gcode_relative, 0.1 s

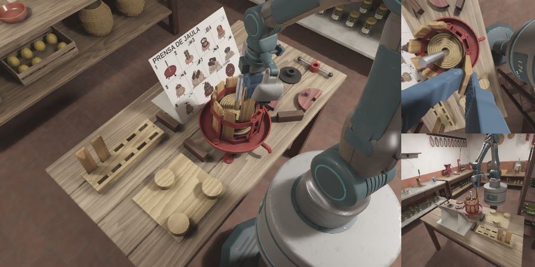R 358 -133 342, 0 0 -100, -78 63 0, 11. Base. Camera 98 430 1029, 35 -43 -83, -79 -62 -1

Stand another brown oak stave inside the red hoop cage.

G91 G1 X-0.1 Y-0.2 Z-6.3 A0.0 B0.0 C0.0 S0.0
